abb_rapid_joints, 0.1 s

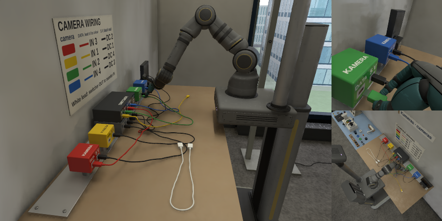R joints 19 43 27 114 75 -56 7, 538 -77 69, 56 -3 -83, 1 -100 4, 4, tips 14 27 104, 13 51 106, 6 38 53. Torso joints 593. Base. Camera 272 1054 495, 13 -90 -41, -99 -14 1
MoveAbsJ [19.4,43.2,27.0,113.7,75.2,-55.7,6.7], vmax, fine, tool0;
g_MoveTo 4.2;
Set_thumb [13.5,27.2,104.4];
Set_index [13.0,50.6,105.7];
Set_middle [5.7,37.5,52.5];
Set_torso [592.9];
Set_base [0.0,0.0,0.0];

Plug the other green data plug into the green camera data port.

MoveAbsJ [19.7,43.3,27.1,112.9,76.0,-55.0,5.3], vmax, fine, tool0;
g_MoveTo 0.0;
Set_thumb [14.5,39.3,100.3];
Set_index [15.0,36.7,100.7];
Set_middle [5.7,37.0,52.9];
Set_base [0.2,0.0,0.0];
